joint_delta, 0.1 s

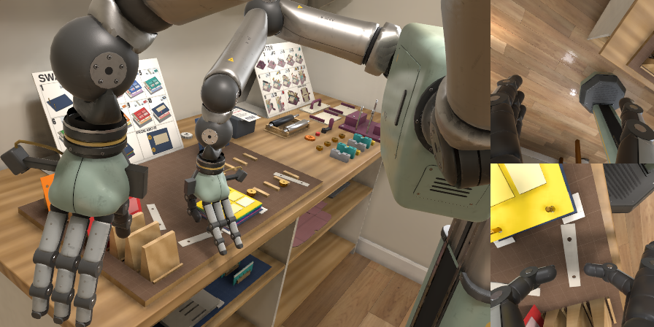R joints 99 13 -119 104 -62 3 41, 455 -35 45, -2 0 -100, -75 66 1, 33, tips 0 -29 128, 23 98 133, 0 22 131, -23 101 130. L joints -25 140 13 107 -54 36 -134, 494 404 269, 0 0 -100, 0 -100 0, 126, tips 0 76 145, 23 -74 147, 0 -74 147, -23 -74 147. Torso joints 733. Base. Camera 307 786 610, 9 -90 -43, -98 -16 14

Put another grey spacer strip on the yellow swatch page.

R483488491483511485481496t500504500i500502498m500500500r500501499 L500500500501500500500500 B500500500
